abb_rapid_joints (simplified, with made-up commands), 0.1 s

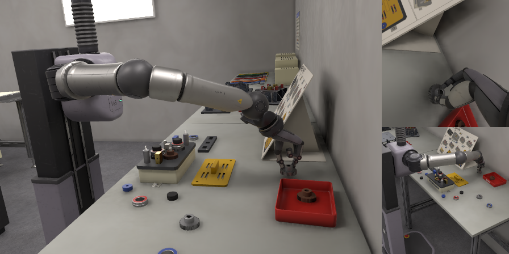R joints 95 26 62 61 -79 -33 9, 670 -94 42, 0 0 -100, 91 42 0, 9, tips 13 24 104, 13 54 105, 6 36 56, -8 34 50. Torso joints 779. Base. Camera 652 -936 380, -27 93 -25, 96 26 -8
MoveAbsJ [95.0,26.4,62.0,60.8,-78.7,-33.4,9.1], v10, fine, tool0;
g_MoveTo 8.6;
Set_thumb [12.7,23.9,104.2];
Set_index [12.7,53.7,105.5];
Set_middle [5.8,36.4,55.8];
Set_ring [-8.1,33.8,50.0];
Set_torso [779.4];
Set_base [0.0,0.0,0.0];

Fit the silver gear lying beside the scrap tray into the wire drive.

MoveAbsJ [101.5,34.6,64.3,74.6,-80.7,-37.8,8.5], v600, fine, tool0;
g_MoveTo 0.0;
Set_thumb [13.7,28.9,103.2];
Set_index [13.7,49.4,104.4];
Set_middle [5.8,37.5,55.8];
Set_ring [-8.1,34.8,49.4];
Set_torso [780.9];
